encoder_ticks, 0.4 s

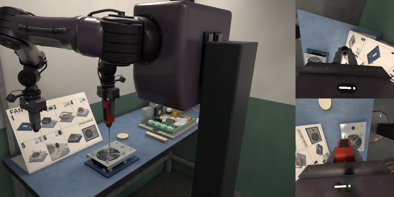R joints 97 22 -112 94 -70 5 72, 477 -75 243, 0 0 -100, -100 0 0, 42. L joints 96 26 -121 67 -65 16 52, 593 221 225, 0 0 -100, 99 17 0, 18. Torso joints 897. Base. Camera -314 596 622, 61 -74 -29, -77 -64 3
3149,2296,773,3119,1252,2100,2866,42,3141,2347,671,2805,1304,2228,2638,18,897,0,0,2048

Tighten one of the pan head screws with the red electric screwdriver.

3134,2291,767,3110,1262,2089,2862,32,3141,2347,671,2805,1304,2228,2638,9,897,0,0,2048
